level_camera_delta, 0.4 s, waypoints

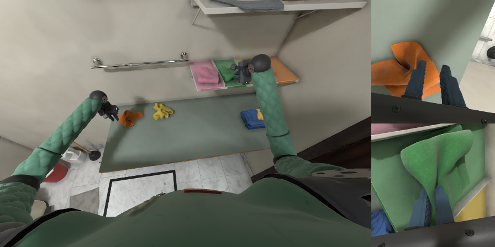R 309 451 677, -10 72 69, -11 -70 71, 9. L -512 719 544, 0 100 0, -99 0 -15, 22. Base. Head -9 54. Camera 1602, 0 82 58, 100 0 0

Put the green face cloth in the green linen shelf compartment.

R501496498500500500540 L500500500500500500500 B500500500 E500499
